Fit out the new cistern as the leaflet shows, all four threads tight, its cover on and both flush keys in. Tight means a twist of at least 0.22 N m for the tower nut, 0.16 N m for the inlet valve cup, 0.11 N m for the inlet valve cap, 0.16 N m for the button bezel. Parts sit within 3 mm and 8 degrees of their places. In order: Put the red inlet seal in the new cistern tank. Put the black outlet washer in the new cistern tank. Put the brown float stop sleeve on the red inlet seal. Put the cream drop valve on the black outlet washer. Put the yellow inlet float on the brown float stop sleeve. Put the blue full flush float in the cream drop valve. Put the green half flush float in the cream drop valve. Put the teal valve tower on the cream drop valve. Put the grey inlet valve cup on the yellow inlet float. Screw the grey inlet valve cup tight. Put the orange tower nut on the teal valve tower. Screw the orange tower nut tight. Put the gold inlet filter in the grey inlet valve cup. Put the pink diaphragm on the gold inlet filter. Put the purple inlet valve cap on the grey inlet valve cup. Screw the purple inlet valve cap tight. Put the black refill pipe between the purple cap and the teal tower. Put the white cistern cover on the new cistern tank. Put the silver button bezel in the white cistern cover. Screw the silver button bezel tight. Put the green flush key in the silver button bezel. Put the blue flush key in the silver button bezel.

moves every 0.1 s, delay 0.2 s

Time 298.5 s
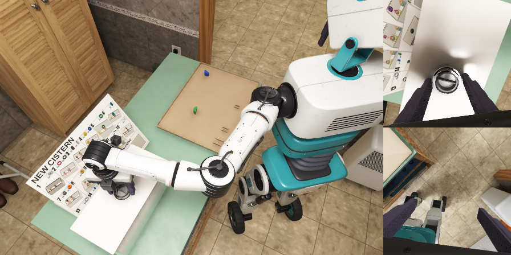C557 R648671469500600500598500522128e719628460 L442711324500600500599500517063e516649312

L500500501500447500500
L500500500500447500500e500498500
L500500500500447500500
L500500500500447500500
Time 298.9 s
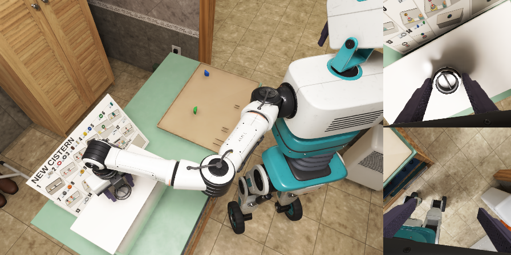C557 R648671469500600500598500522128e719628460 L442711324500600500555500583063e516648312

L500500499500447500500e500498500
L500500500500447500500
L500500500500447500500
L500500500500447500500e500499500
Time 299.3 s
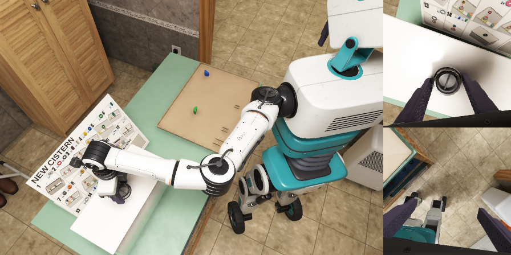C557 R648671469500600500598500522128e719628460 L442711324500600500477500597063e516647312

L500499500500448500500
L500499500500448500500
L500500500500447500500
L500500500500447500500e498497501
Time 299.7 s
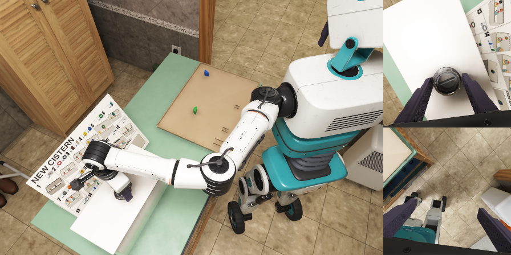C557 R648671469500600500598500522128e719628460 L442710324500600500413500550063e516645312

L500500500500447499500
L500500501500447499500
L500500500500447500500e499496501
L500500500500447500500
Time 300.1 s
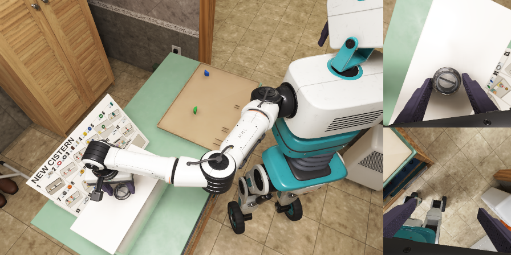C557 R648671469500600500598500522128e719628460 L442710324500600500404500470063e516643313

L500500500500447500500
L500500500500460500500e500495501
L500500500500482500500
hold
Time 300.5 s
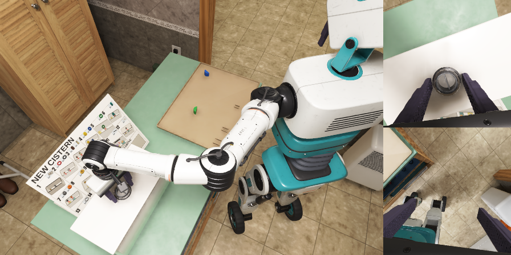C557 R648671469500600500598500522128e719628460 L442711324500600500452500412063e516641313

hold
L500500500500500500500
hold
hold
L500500500500500500460
L500500500500500500460
L500500500500500500460
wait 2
